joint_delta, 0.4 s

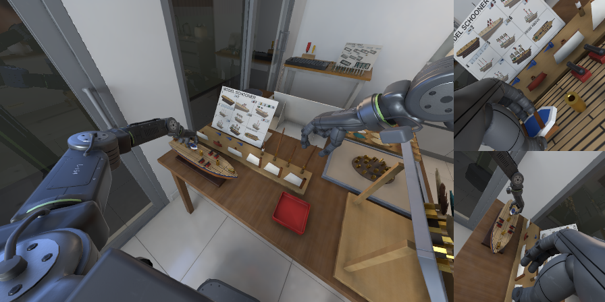R joints 105 49 -82 114 102 -65 9, 460 -74 1167, 1 3 -100, 51 86 3, 27, tips 12 20 105, 20 59 106, 6 59 106, -8 34 55, -18 33 50. L joints 75 53 -97 55 111 -34 -29, 638 421 872, 2 1 -100, -95 32 -2, 24, tips 12 -19 104, 20 -56 105, 4 -55 105, -8 -36 47, -18 -35 42. Torso joints 743. Base. Camera 131 30 1418, 67 26 -69, 35 -94 0

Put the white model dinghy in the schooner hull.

R500500500500500500500499t500500500i500501500m500500500r500500500l500500500 L483494514487513504468486t501484496i499508498m500508497r500500500l500500500 B500500500
